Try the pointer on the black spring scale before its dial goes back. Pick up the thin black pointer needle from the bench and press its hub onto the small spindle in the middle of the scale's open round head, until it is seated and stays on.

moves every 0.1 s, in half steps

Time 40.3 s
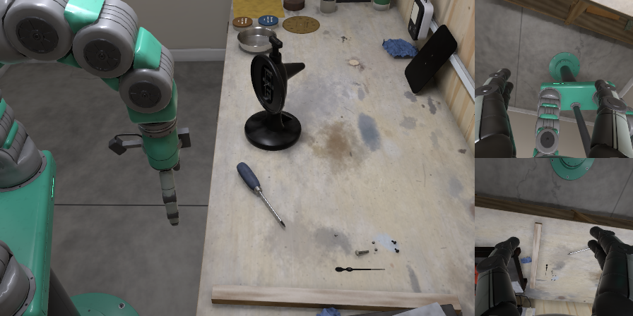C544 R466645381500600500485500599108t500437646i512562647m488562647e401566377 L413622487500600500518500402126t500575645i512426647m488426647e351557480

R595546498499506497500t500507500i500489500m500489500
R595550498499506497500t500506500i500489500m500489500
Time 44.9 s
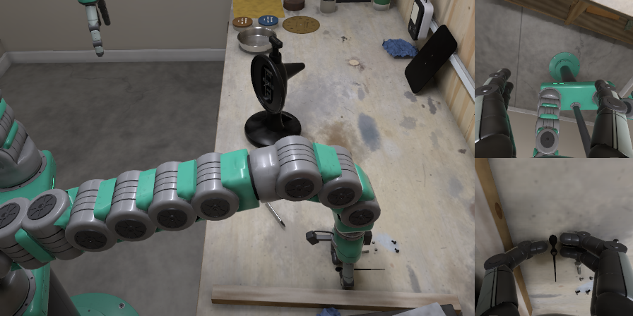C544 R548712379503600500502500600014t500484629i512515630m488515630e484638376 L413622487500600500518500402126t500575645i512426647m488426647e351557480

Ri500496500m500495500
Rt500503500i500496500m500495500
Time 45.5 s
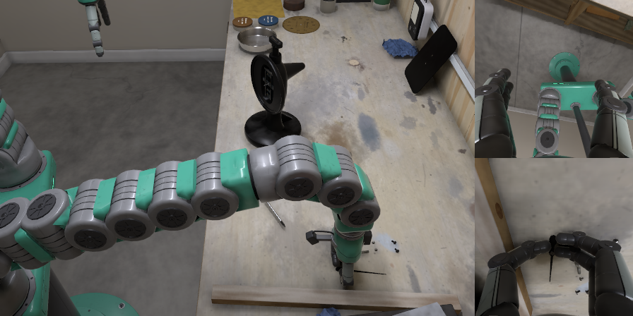C544 R548712379503600500502500600004t500487630i512511630m488507631e484638376 L413622487500600500518500402126t500575645i512426647m488426647e351557480

Rt500502499i500499499m500500499
Rt500503498i500498499
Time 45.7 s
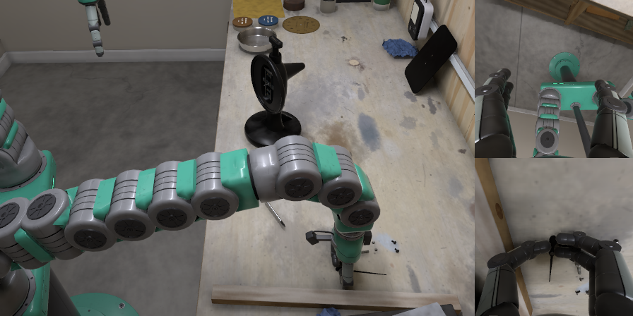C544 R548712379503600500502500600005t500487629i512511630m488507630e484638376 L413622487500600500518500402126t500575645i512426647m488426647e351557480

Rm500498499
R498500499
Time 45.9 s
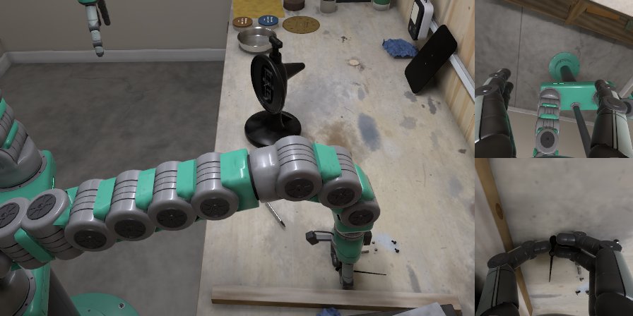C544 R548712379502600500502500600004t500488629i512511630m488507630e484638376 L413622487500600500518500402126t500575645i512426647m488426647e351557480

R494498499
R482496501i500497499
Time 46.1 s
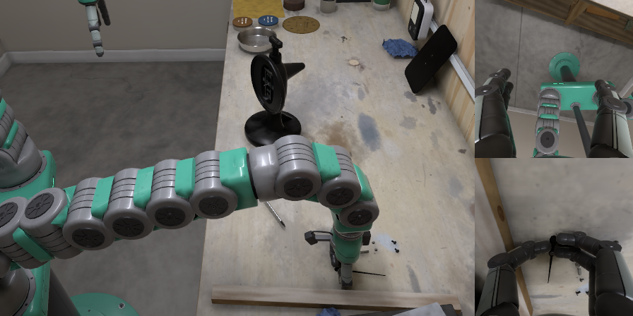C544 R547712379502600500502500600004t500488629i512511630m488507630e483637376 L413622487500600500518500402126t500575645i512426647m488426647e351557480

R471496501502502501500t500502499
R460498502501502503500m500499500
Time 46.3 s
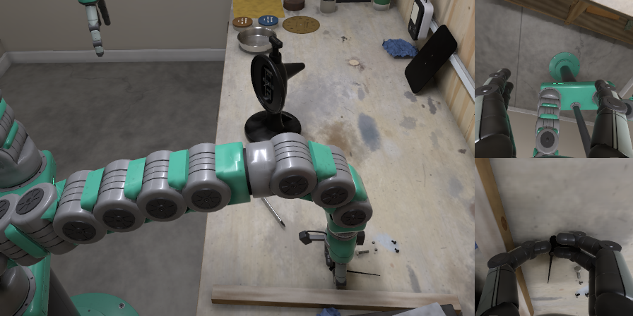C544 R544712379502600500503500600004t500488629i512511630m488507630e481632376 L413622487500600500518500402126t500575645i512426647m488426647e351557480

R449498502
R449498502499500502500t500503499
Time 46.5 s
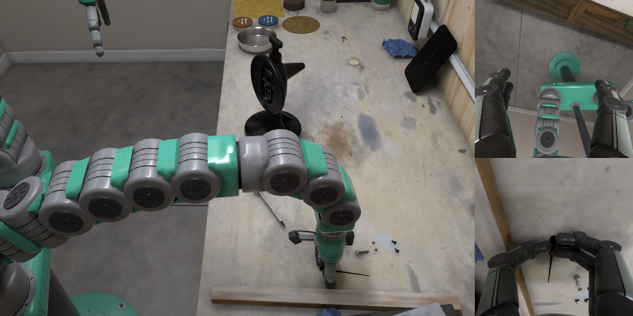C544 R538712379502600500503500600004t500488629i512511630m488507630e477627376 L413622487500600500518500402126t500575645i512426647m488426647e351557480

R452498501m500498499
R467502501501500503500i500496499
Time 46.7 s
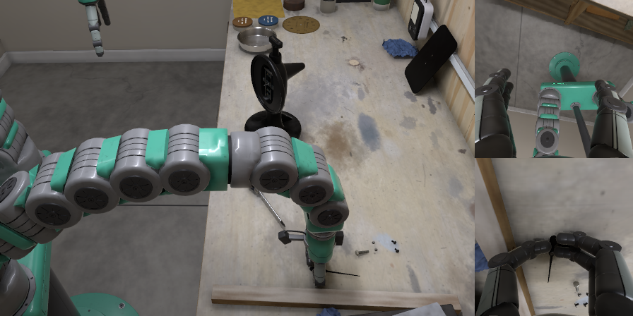C544 R533712379501600500503500600004t500488629i512511630m488507630e473622377 L413622487500600500518500402126t500575645i512426647m488426647e351557480

R480502500i500497499m500499499
R493504501t500501500i500499500
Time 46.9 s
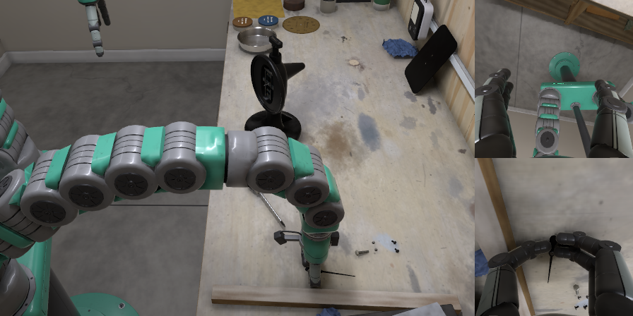C544 R531712379501600500503500600004t500488629i512511631m488507630e471620376 L413622487500600500518500402126t500575645i512426647m488426647e351557480

R497502501499500502500t500499500i500501500m500501500
Rt500498500i500502500m500502500
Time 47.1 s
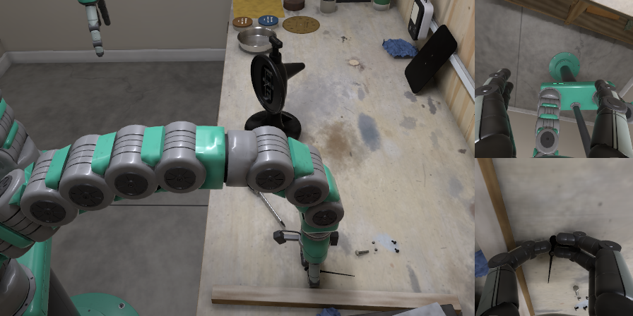C544 R531712379500600500503500600005t500487629i512511631m488507630e471620376 L413622487500600500518500402126t500575645i512426647m488426647e351557480

Rt500497500i500503500m500503500
Rt500497500i500504500m500503500
